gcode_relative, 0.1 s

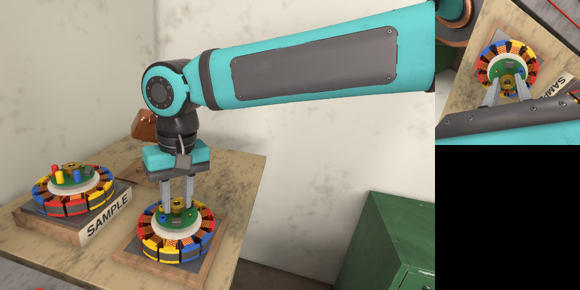R 487 67 97, 0 0 -100, 47 88 0, 31. Base. Camera 215 364 408, 49 -77 -42, -83 -56 6

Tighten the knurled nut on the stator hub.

G91 G1 X0.0 Y0.0 Z0.0 A0.0 B0.0 C-8.9 S0.5
